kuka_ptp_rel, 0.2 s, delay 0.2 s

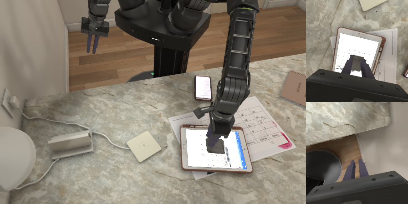R joints -19 20 5 129 -53 50 21, 425 -137 137, 18 -25 -95, 65 -70 31, 14. L joints 36 42 8 72 -26 59 -80, 535 504 69, 0 -1 -100, -88 -47 0, 28. Torso joints 532. Camera 1011 530 774, -56 -32 -76, -51 86 2

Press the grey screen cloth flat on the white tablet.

L: PTP_REL {A1 0.25, A2 1.47, A3 -0.39, A4 -0.89, A5 0.20, A6 -0.47, A7 0.74}
